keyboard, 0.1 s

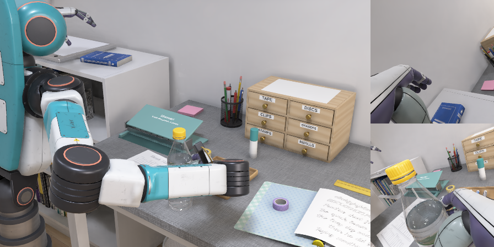R -24 551 937, -80 50 33, 38 0 92, 93, tips 15 -10 122, 21 104 119, 4 105 123, -13 106 120, -28 102 98. L -390 334 1587, 47 86 19, -80 50 -33, 93, tips 15 10 122, 21 -103 119, 4 -105 123, -13 -106 119, -28 -102 98. Camera 646, 0 41 91, 100 1 0

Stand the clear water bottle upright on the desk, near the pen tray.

R> d2 r2 s1
